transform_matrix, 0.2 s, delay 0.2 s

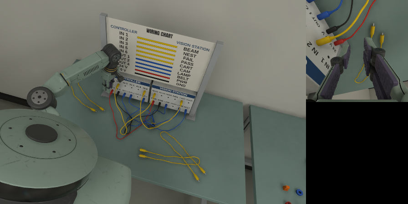R 763 115 160, 5 11 -99, -93 37 0, 24. Base. Camera -32 -233 1041, 66 8 -75, 24 -96 12
matrix: -0.365 -0.930 0.048 0.763 -0.923 0.368 0.112 0.115 -0.122 -0.003 -0.993 0.160; gripper: 0.024
base: 0.000 0.000 0.000

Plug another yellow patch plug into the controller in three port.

matrix: 0.338 -0.940 -0.045 0.741 -0.933 -0.341 0.113 0.129 -0.121 0.004 -0.993 0.152
